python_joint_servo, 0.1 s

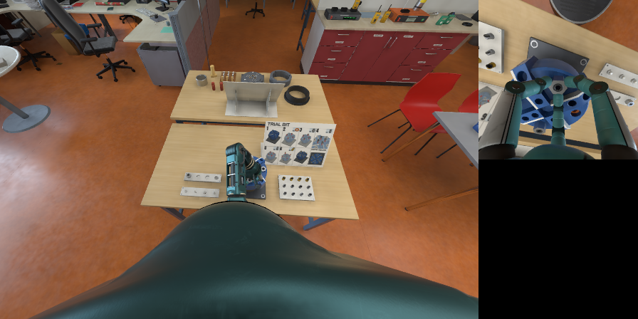R joints 4 15 89 -42 -111 -87, 443 -94 197, 0 0 -100, 34 94 0, 24, tips 0 -21 153, 18 10 153, -17 10 153. Torso joints 843. Camera 99 -7 963, 52 -5 -85, -9 -100 0
arm.servo_j([0.068, 0.270, 1.548, -0.727, -1.934, -1.521])
arm.gripper.move(0.024)
arm.move_thumb(0.000, -0.021, 0.153)
arm.move_index(0.018, 0.010, 0.153)
arm.move_middle(-0.017, 0.010, 0.153)
torso.move(0.843)

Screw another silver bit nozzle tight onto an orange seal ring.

arm.servo_j([0.066, 0.262, 1.582, -0.734, -1.931, -1.565])
arm.gripper.move(0.026)
arm.move_thumb(0.000, -0.022, 0.153)
arm.move_index(0.019, 0.011, 0.153)
arm.move_middle(-0.018, 0.011, 0.153)
